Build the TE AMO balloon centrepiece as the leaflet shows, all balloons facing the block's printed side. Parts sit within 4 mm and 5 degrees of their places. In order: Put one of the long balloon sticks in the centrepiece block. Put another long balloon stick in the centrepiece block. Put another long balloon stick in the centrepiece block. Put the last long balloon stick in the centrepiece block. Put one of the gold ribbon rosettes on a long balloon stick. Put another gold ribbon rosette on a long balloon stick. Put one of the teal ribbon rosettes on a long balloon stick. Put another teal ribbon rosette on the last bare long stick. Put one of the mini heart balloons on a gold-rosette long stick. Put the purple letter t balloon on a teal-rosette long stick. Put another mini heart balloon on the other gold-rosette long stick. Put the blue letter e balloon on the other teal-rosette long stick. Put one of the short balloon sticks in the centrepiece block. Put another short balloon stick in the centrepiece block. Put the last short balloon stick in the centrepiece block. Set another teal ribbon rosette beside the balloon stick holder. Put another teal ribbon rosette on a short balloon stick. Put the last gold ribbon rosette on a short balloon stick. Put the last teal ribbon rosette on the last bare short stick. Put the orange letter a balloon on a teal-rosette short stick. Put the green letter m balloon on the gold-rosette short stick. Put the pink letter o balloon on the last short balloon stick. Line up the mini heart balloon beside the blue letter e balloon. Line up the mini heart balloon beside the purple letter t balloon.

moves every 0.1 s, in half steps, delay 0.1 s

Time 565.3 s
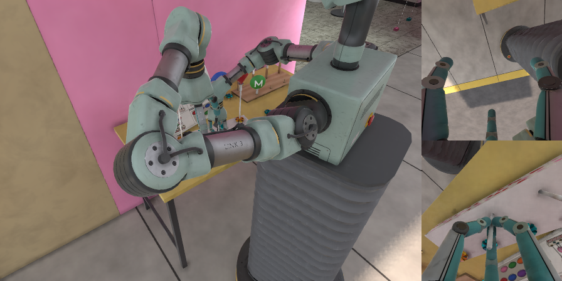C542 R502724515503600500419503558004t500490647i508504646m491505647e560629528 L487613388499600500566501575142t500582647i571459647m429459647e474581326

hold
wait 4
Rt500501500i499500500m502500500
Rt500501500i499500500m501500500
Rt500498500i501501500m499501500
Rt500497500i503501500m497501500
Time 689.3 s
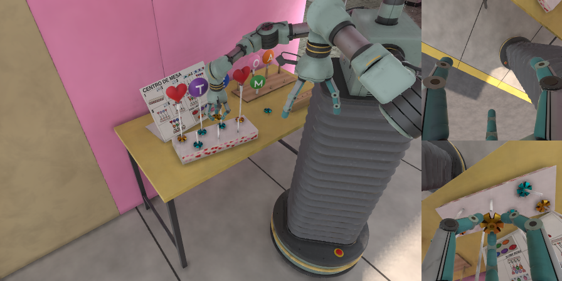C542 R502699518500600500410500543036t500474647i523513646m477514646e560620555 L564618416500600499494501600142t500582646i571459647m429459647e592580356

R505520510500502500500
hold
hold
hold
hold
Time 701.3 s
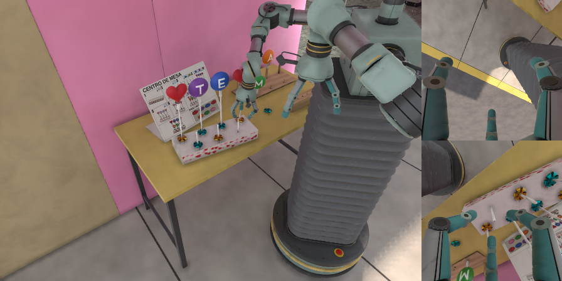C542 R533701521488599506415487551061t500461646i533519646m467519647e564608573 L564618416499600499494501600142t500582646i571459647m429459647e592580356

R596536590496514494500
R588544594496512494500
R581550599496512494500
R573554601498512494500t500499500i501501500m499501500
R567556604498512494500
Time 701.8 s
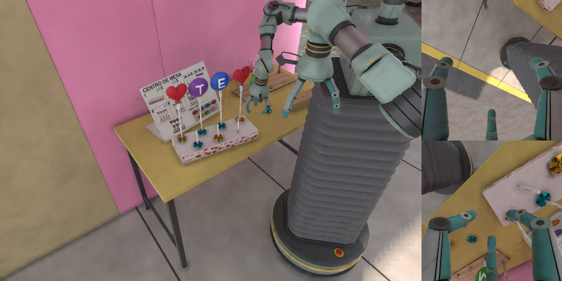C542 R553710542493600504420492559061t500461646i533519646m467519647e576613596 L564618416500600499494501600142t500582646i571459647m429459647e592580356

R565558604498512494500e582554589
R563558608496512494500e596560590
R562558614496512494500m499500500
R560556620498512494500
R556550623498512496500
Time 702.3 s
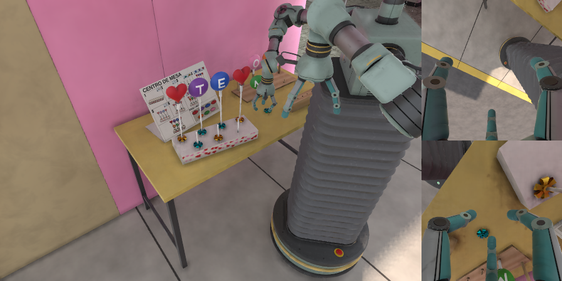C542 R564721561497600502424496565063t500461646i534520646m466520647e591622610 L564618416499600499494501600142t500582646i571459647m429459647e592580356

R552544621498512496500
R545534609498510496500e589516550
R538524592498508496500e577512539
R528516566
R517506539
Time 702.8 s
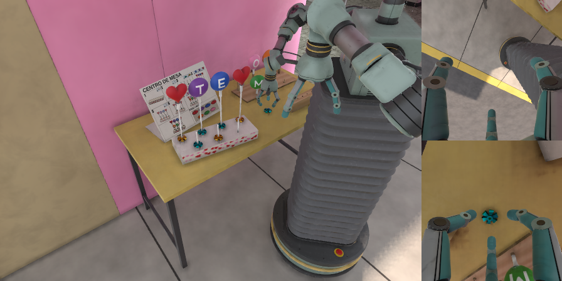C542 R574730585500600500429500571063t500461646i534520646m465520647e613626623 L564618417500600499494501600142t500582646i571459647m429459647e592580356

R509502517500502500500
hold
R502498500
hold
hold
hold
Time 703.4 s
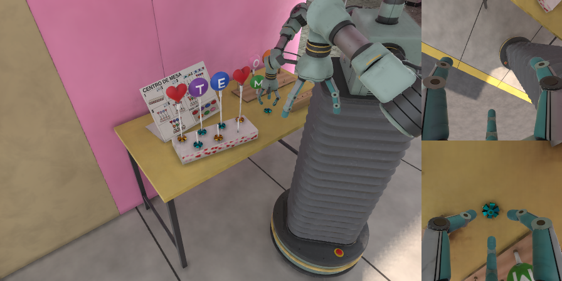C542 R575730587500600500430500572063t500461646i534520646m465520647e615626624 L564618417500600499494501600142t500582646i571459647m429459647e592580356

R502498498
R500498496
hold
hold
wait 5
R502504500500492500500
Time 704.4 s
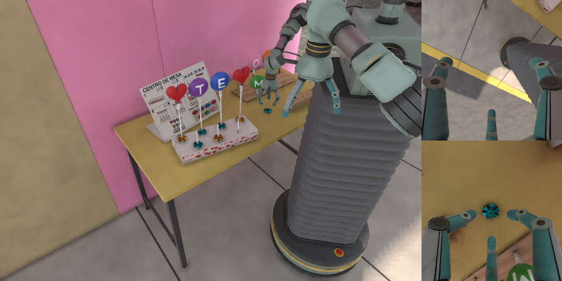C542 R575730586500600500430500571063t500461646i534520646m465520647e614626624 L564618417499600499494501600142t500582646i571459647m429459647e592580356

R504512502500484500500
R504522502500472500500
R504528502500464500500
R504530500500460502500
R504532500500462502500
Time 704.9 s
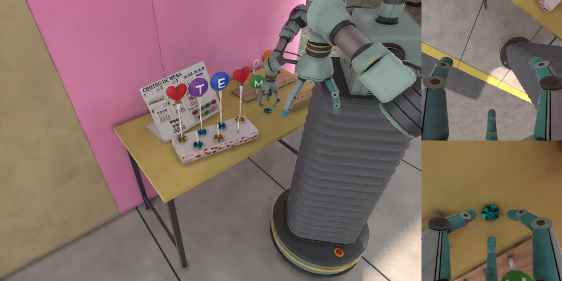C542 R575734587500600500420500560063t500461646i534520646m465520647e613628623 L564618417499600499494501600142t500582646i571459647m429459647e592580356

R504536500500468502500
R504538500500476500500
R504542502
R504542502
R504530502
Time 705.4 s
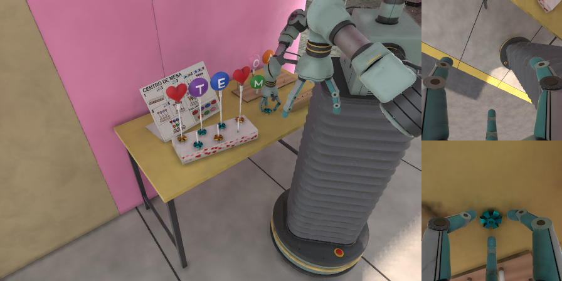C542 R576742587500600500410500544063t500461646i534520646m465520647e612632621 L564618417499600499494501600142t500582646i571459647m429459647e592580356

hold
R502504500
Rt500504500i497498500m504498500
Rt500511500i490494500m510495500
Rt500511500
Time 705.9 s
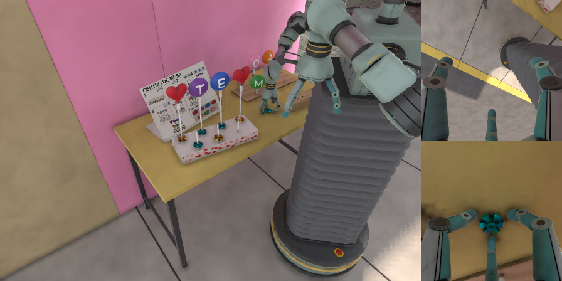C542 R576745587500600500410500544060t500463646i533519646m466519646e611635620 L564618416499600499494501600142t500582646i571459647m429459647e592580356

Rt500511500i490494500m510494500
Rt500507500i493496500m507496500
Rt500503499i496497499m505497499
R504498500t500503498i495497498m505497498
R504486500500500500500t500505498i493496497m507496497
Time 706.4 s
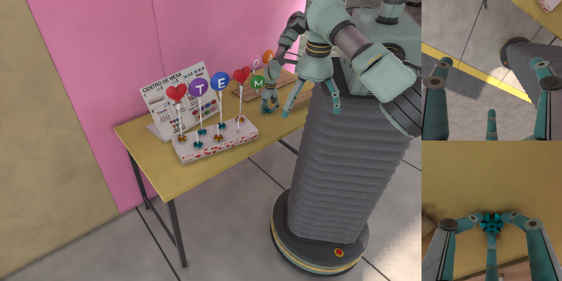C542 R576745587500600500410500544039t500473647i524514647m476514647e611635620 L564618416499600499494501600142t500582646i571459647m429459647e592580356

R502468500i494496498m505497498
R502446500
R502434500t500505499i495497499
R502430502
R502434500
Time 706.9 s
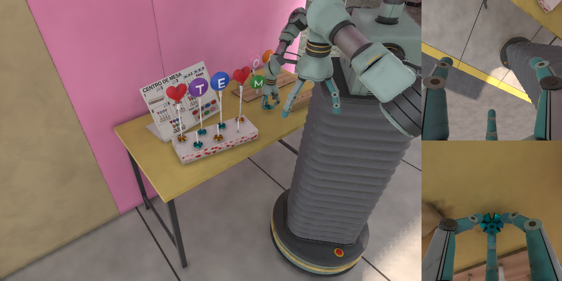C542 R576737587500600500410500544037t500474646i523513646m477514646e613631622 L564618417500600499494501600142t500582646i571459647m429459647e592580356

R502454500
hold
hold
hold
hold
Ri495496498m504496499
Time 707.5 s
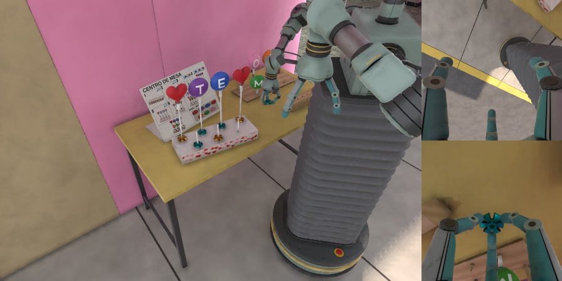C542 R576730587500600500410500544037t500474646i523514647m477514646e615626624 L564618417500600499494501600142t500582646i571459647m429459647e592580356

R502496500
Rm505497499
hold
hold
R496490474500502500500e477494491
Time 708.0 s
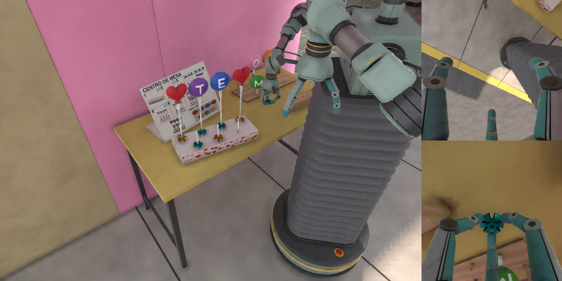C542 R576730587500600500410500544036t500474646i523513646m477514646e615626624 L564618417499600499494501600142t500582646i571459647m429459647e592580356

R490480447500506500500
R484462413500510500500
R479450393500514500500
R472440384500516500500
R466436384500516500500
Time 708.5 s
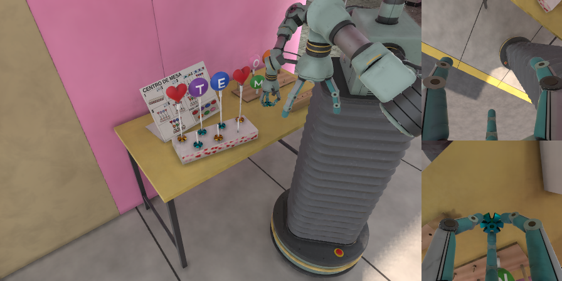C542 R573725573500600500413500549036t500474646i523513646m477513646e608625621 L564618417499600499494501600142t500582646i571459647m429459647e592580356

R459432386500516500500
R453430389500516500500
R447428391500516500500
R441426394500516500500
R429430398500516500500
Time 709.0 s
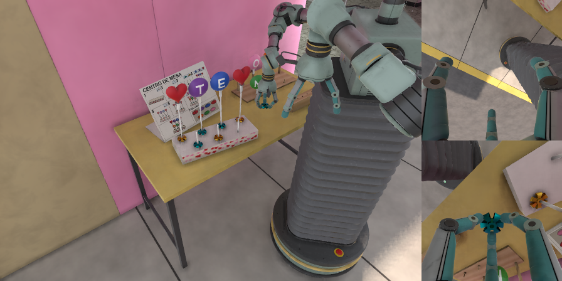C542 R563711551500600500419500558036t500474646i523513646m477513646e590620609 L564618416500600499494501600142t500582646i571459647m429459647e592580356

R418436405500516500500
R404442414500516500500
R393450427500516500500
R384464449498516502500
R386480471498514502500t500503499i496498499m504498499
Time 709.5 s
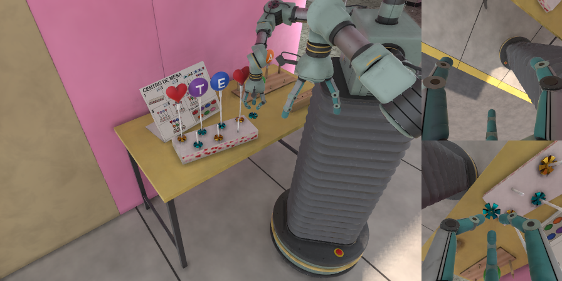C542 R544699533500600500426500567028t500478645i519511645m480511645e573611592 L564618416499600499494501600142t500582646i571459647m429459647e592580356

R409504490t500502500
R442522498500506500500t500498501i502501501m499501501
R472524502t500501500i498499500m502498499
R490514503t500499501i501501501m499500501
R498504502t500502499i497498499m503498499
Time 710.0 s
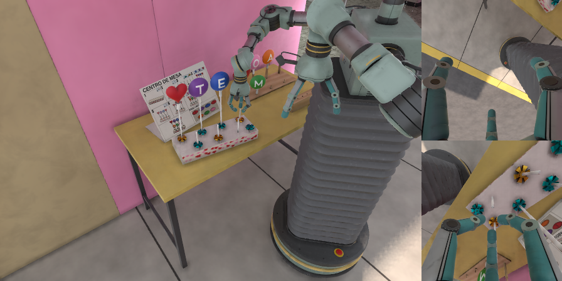C542 R528701530500600500430500572024t500479645i517510645m483510645e568613582 L564618416500600499494501600142t500582646i571459647m429459647e592580356

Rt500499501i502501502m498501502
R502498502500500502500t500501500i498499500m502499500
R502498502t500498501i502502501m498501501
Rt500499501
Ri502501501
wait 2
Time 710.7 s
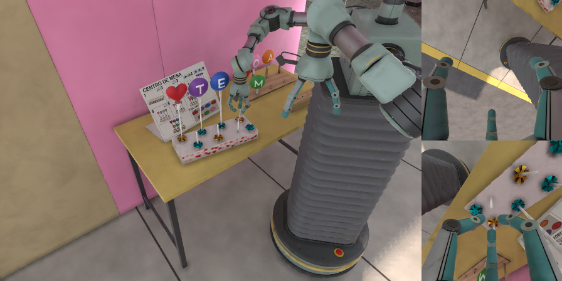C542 R528702530500600500430499572027t500478647i519511647m482511646e568614582 L564618416500600499494501600142t500582646i571459647m429459647e592580356

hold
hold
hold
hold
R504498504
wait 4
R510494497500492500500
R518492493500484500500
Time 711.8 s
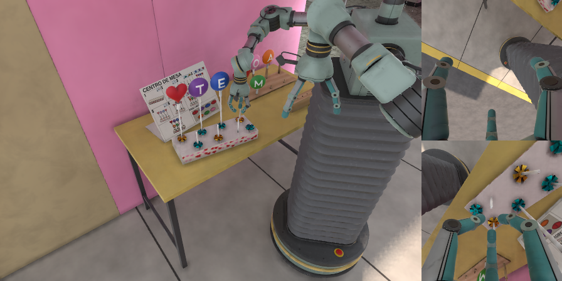C542 R528702531500600500430500571027t500478647i519511647m482511646e568614582 L564618416499600499494501600142t500582646i571459647m429459647e592580356

R532492492502474500500
R544496493502468500500
R558508494502462500500
R564518494502462500500
R564526492502466500500
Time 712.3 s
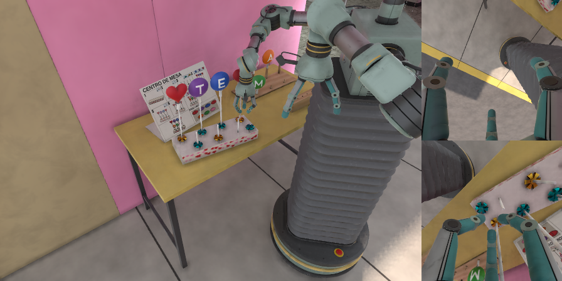C542 R536702529499600501417499556027t500478647i519511647m482511646e569614583 L564618416500600499494501600142t500582646i571459647m429459647e592580356

R554528492502474500500
R536520494500484500500
R520510497500492500500
hold
R504498502
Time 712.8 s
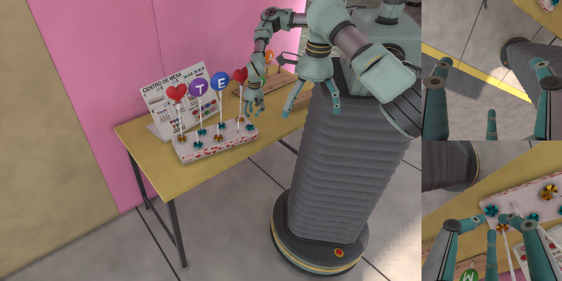C542 R544706527499600502410498543027t500478647i519511647m482510646e570617585 L564618416500600499494501600142t500582646i571459647m429459647e592580356

hold
hold
B496498500
B486491500
B474482500
B468478500
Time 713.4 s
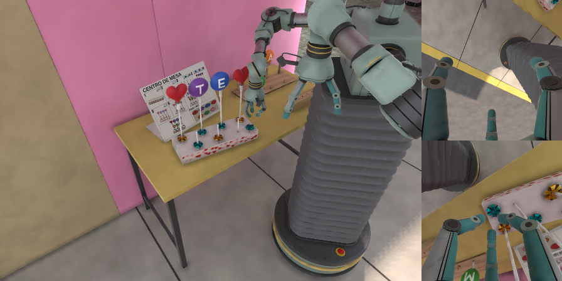C542 R548707529500600502410499543027t500478647i519511647m482510646e576617588 L568619418500600500494500600142t500582646i571459647m429459647e599580358

B469479500
B478486500
hold
hold
hold
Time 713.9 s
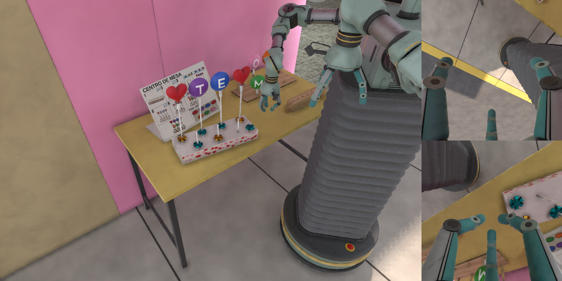C542 R562706535499600502410498543027t500478647i519511647m482510646e586617591 L583617424499600499494501600142t500582646i571459647m429459647e609580363

hold
hold
hold
hold
hold
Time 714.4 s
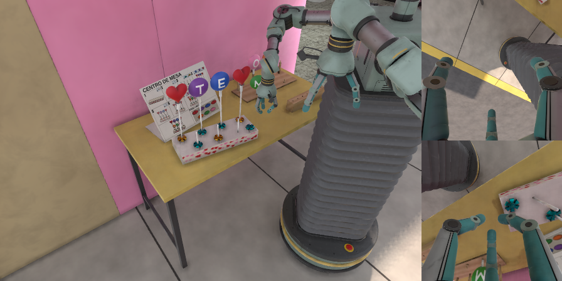C542 R560706534499600502410498543027t500478647i519511647m482510646e586617591 L581618423499600499494501600142t500582646i571459647m429459647e608580362

hold
hold
hold
hold
hold
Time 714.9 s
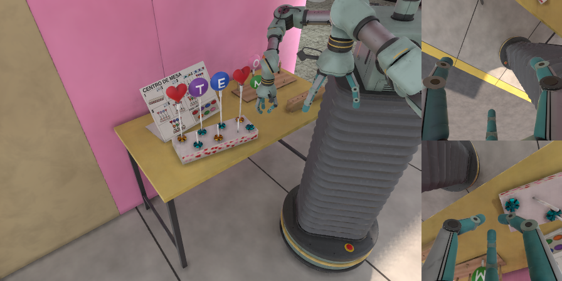C542 R560707534500600502410499543027t500478647i519511647m482510646e586617591 L579618422500600499494501600142t500582646i571459647m429459647e608580362

R500500502500490500500
R492504501500480500500t500496500i503502500m496502501
R482510499502468500500
R474514500502460502500i503502500m497502500 L498500500
R468518500504454502500t500494500i506504500m494504500
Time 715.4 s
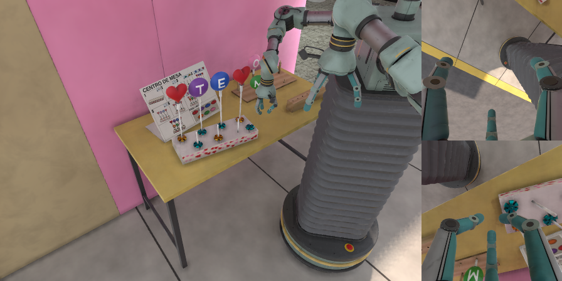C542 R557708534499600503404498530034t500474647i521512647m478512647e585619590 L580618423499600499494501600142t500582646i571459647m429459647e609580362

R466520500504452502500t500497500i503502500m497502500
R466522498504450502500t500490500i509505500m491505500
R466524498502450502500t500497500i503501500m497502500
R464524498502450502500t500490500i509505500m491505500
R464526498502452502500
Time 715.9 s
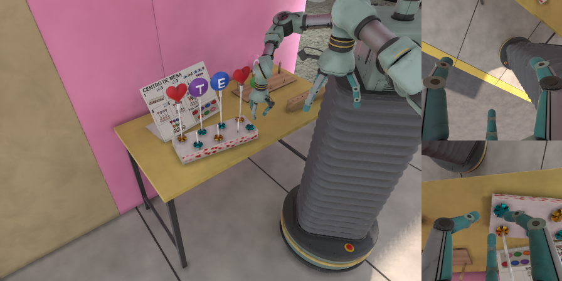C542 R551712534497600504400497499050t500467647i528516647m472516647e585623587 L580618423499600499494501600142t500582646i571459647m429459647e609580362

R466522500504458502500
R472518504502466502500
R482510503502478502500
hold
R500498502500496500500
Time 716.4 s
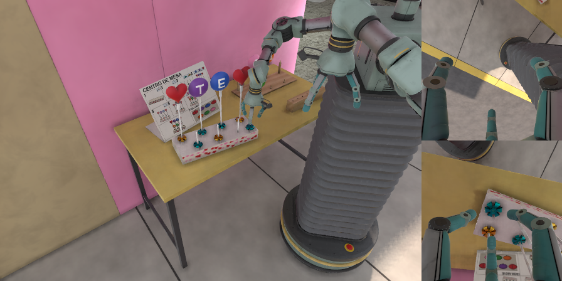C542 R544717534496600505404497474064t500460647i534520647m466520647e584628583 L580618423500600499494501600142t500582646i571459647m429459647e609580362

hold
hold
R502498502
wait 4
R502518498
R500540496
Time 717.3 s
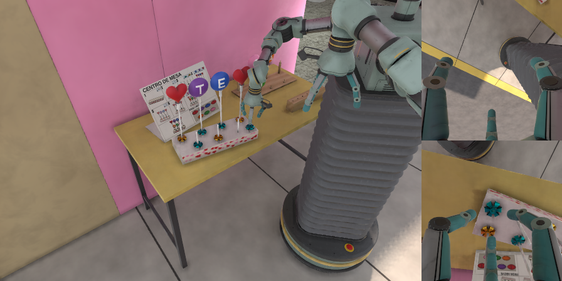C542 R544717534496600505404497473064t500460647i534520647m465520647e584628583 L580618423500600499494501600142t500582646i571459647m429459647e609580362

R500556496500498500500
R498558498
R498556500
R498548500500500500500
R500532502
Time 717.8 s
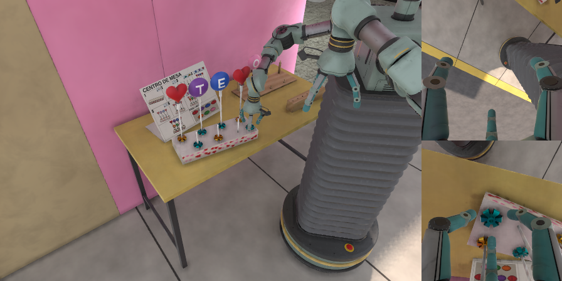C542 R543728533496600505404498472064t500460647i534520647m465520647e585636579 L580618423500600499494501600142t500582646i571459647m429459647e608580362

R502516502
hold
Rt500505500i496498500m504498500
Rt500513500i490494500m511494500
Rt500513500i490494500m511494500
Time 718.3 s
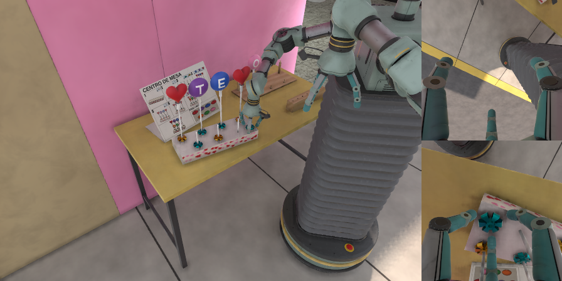C542 R543731533496600505404498472060t500462647i533519647m467519647e585639578 L580618423499600499494501600142t500582646i571459647m429459647e608580362

Rt500513500i490494500m511494500
Rt500506499i491495500m505497499
Rt500502499i499500500m501499499
Rt500504498i496498498m505496498
Rt500506498i496497498m506496498
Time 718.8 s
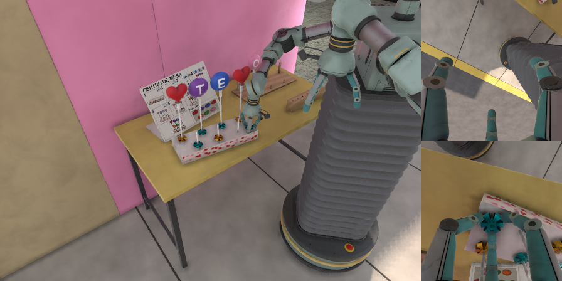C542 R543731533496600505404498472038t500474647i524514647m477514647e585639578 L580618423499600499494501600142t500582646i571459647m429459647e608580362

R502498504m506496498
R502484502
R502468504
R502448502t500504499m504496499
R502434502i497497499m503497499
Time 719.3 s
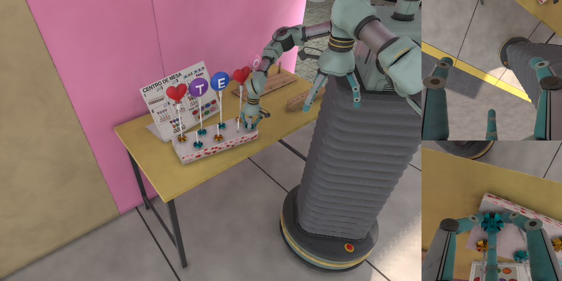C542 R543729533496600505404498472036t500475647i524514646m478514647e585638578 L580618423500600499494501600142t500582646i571459647m429459647e608580362

R504430500
R504434500
R504454500
hold
hold
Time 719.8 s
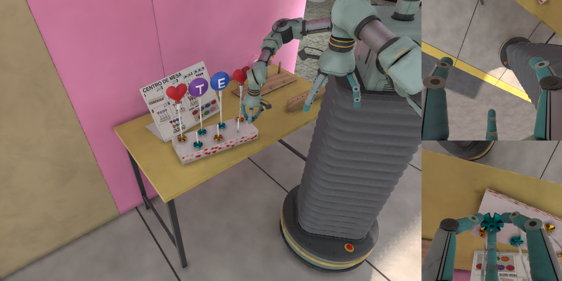C542 R543717533496600505404498472037t500475647i524514646m477514647e584629582 L580618423499600499494501600142t500582646i571459647m429459647e609580362

hold
hold
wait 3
R498484498500492500500
R492472495500484498500
R489452487498474498500
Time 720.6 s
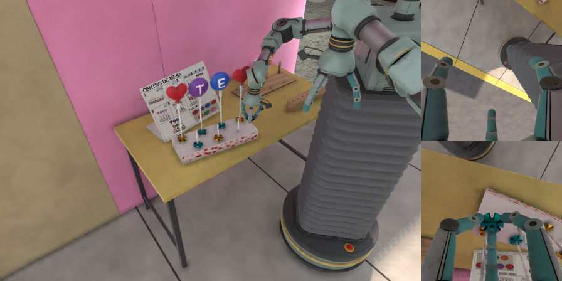C542 R543716533496600506405498470037t500475647i524514646m477514647e584628582 L580618423500600499494501600142t500582646i571459647m429459647e609580362

R491440483498466496500
R490428477498460496500
R488424475498456496500
R478426477496456496500
R467432480496456496500
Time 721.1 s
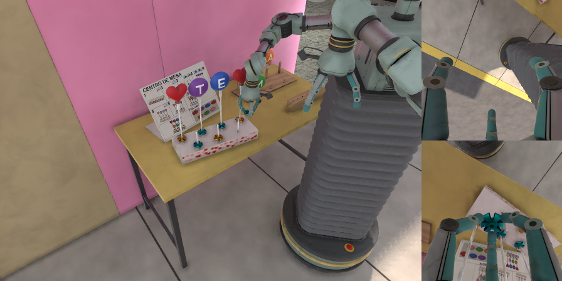C542 R540703528497600503415499447037t500475647i524514646m477514647e582622581 L580618423500600499494501600142t500582646i571459647m429459647e609580362

R449446487498458496500
R435462494498458496500
R428488501498460496500
R430512507498464496500
R448532507498474498500
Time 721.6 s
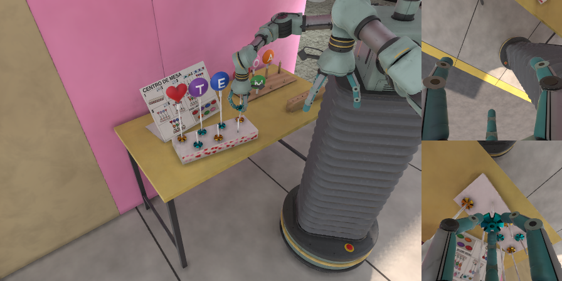C542 R528695527500600501434501425037t500475647i524514646m477514647e579619574 L580618423499600499494501600142t500582646i571459647m429459647e608580362

R470540504
R490532503t500505498i497496498m504496498
R498516502500498502500
hold
Ri496498499m505497498
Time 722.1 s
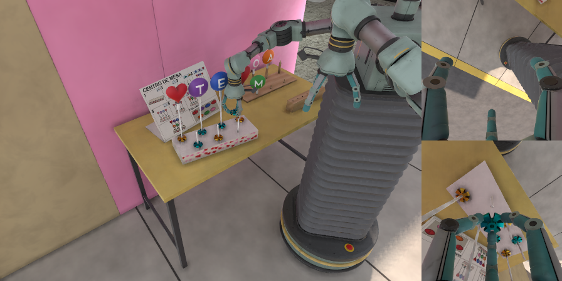C542 R522702527501600500441501419036t500475647i524513646m478513647e578626567 L580618423499600499494501600142t500582646i571459647m429459647e608580362

R504498502
hold
R504498502
Rt500503499i497498499m503497499
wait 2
R518508501
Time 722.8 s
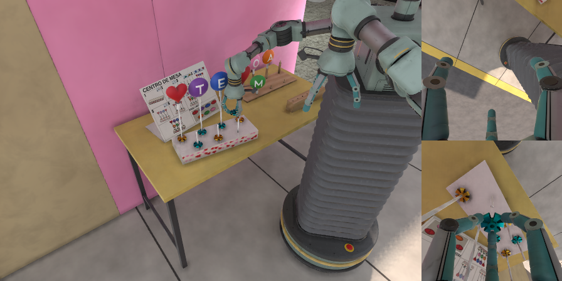C542 R522702527500600500441500419036t500475647i524514646m478514647e578626567 L580618423500600499494501600142t500582646i571459647m429459647e608580362

R530518500
R536528500
R532526500
R522518499498498500500
R512508499
